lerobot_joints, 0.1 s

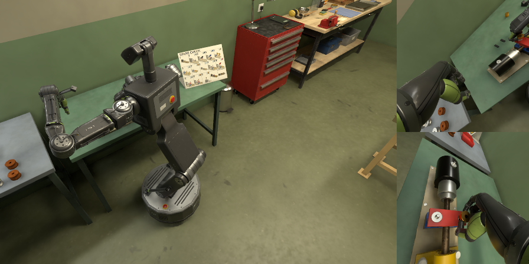R joints 43 33 -58 125 40 -79 29, 391 -34 935, 0 0 -100, 73 69 0, 13, tips 18 27 107, 18 65 108, 6 45 63, -10 43 56, -22 42 51. L joints 103 85 -78 120 99 -74 7, 397 321 1156, 0 0 -100, -87 49 0, 13, tips 15 -27 124, 15 -67 125, 6 -43 74, -10 -40 66, -21 -39 59. Torso joints 470. Base. Camera -753 789 1980, 36 -60 -71, -86 -52 0
{"right_j1.pos": 42.9, "right_j2.pos": 33.5, "right_j3.pos": -58.2, "right_j4.pos": 125.1, "right_j5.pos": 39.7, "right_j6.pos": -78.9, "right_j7.pos": 29.3, "right_grip.pos": 14, "right_thumb_x.pos": 17.9, "right_thumb_y.pos": 27.1, "right_thumb_z.pos": 106.6, "right_index_x.pos": 18.0, "right_index_y.pos": 65.1, "right_index_z.pos": 107.6, "right_middle_x.pos": 6.4, "right_middle_y.pos": 45.3, "right_middle_z.pos": 62.8, "right_ring_x.pos": -10.4, "right_ring_y.pos": 42.5, "right_ring_z.pos": 55.9, "right_little_x.pos": -22.2, "right_little_y.pos": 42.0, "right_little_z.pos": 50.6, "left_j1.pos": 103.5, "left_j2.pos": 85.1, "left_j3.pos": -78.4, "left_j4.pos": 119.6, "left_j5.pos": 99.3, "left_j6.pos": -74.0, "left_j7.pos": 7.3, "left_grip.pos": 14, "left_thumb_x.pos": 15.1, "left_thumb_y.pos": -26.7, "left_thumb_z.pos": 124.2, "left_index_x.pos": 14.9, "left_index_y.pos": -67.0, "left_index_z.pos": 125.3, "left_middle_x.pos": 6.3, "left_middle_y.pos": -43.4, "left_middle_z.pos": 73.8, "left_ring_x.pos": -9.8, "left_ring_y.pos": -40.5, "left_ring_z.pos": 65.8, "left_little_x.pos": -21.4, "left_little_y.pos": -38.9, "left_little_z.pos": 59.5, "t1.pos": 469.7, "forward.pos": 0.0, "left.pos": 0.0, "turn_left.pos": 0.0}

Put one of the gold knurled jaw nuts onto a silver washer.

{"right_j1.pos": 42.2, "right_j2.pos": 32.2, "right_j3.pos": -58.5, "right_j4.pos": 126.1, "right_j5.pos": 35.3, "right_j6.pos": -82.7, "right_j7.pos": 34.9, "right_grip.pos": 0, "right_thumb_x.pos": 17.2, "right_thumb_y.pos": 35.2, "right_thumb_z.pos": 103.1, "right_index_x.pos": 18.8, "right_index_y.pos": 55.2, "right_index_z.pos": 103.3, "right_middle_x.pos": 6.4, "right_middle_y.pos": 44.5, "right_middle_z.pos": 62.4, "right_ring_x.pos": -10.7, "right_ring_y.pos": 42.7, "right_ring_z.pos": 55.8, "right_little_x.pos": -21.7, "right_little_y.pos": 42.0, "right_little_z.pos": 50.5, "left_j1.pos": 103.5, "left_j2.pos": 85.0, "left_j3.pos": -78.4, "left_j4.pos": 119.6, "left_j5.pos": 99.2, "left_j6.pos": -74.1, "left_j7.pos": 7.4, "left_grip.pos": 14, "left_thumb_x.pos": 15.0, "left_thumb_y.pos": -26.8, "left_thumb_z.pos": 124.2, "left_index_x.pos": 14.7, "left_index_y.pos": -67.4, "left_index_z.pos": 125.7, "left_middle_x.pos": 5.9, "left_middle_y.pos": -43.0, "left_middle_z.pos": 73.7, "left_ring_x.pos": -9.9, "left_ring_y.pos": -40.5, "left_ring_z.pos": 65.4, "left_little_x.pos": -20.7, "left_little_y.pos": -38.8, "left_little_z.pos": 58.9, "t1.pos": 469.6, "forward.pos": 0.1, "left.pos": 0.1, "turn_left.pos": 0.0}
